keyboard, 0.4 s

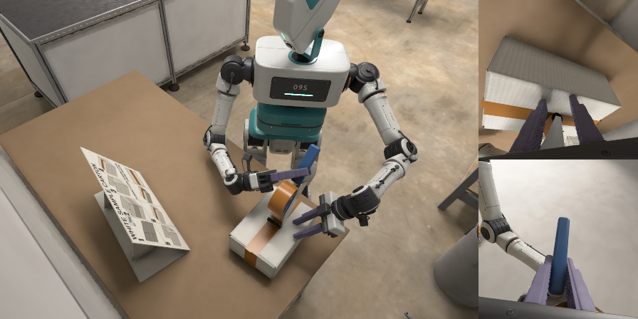R 228 776 581, 85 -50 -15, -48 -65 -59, 22. L 221 952 474, -59 81 4, -7 -1 -100, 40. Base. Camera 1853, 2 78 63, 100 -3 0

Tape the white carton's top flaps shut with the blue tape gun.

R> d54 f19 w65 k6 j5 x22
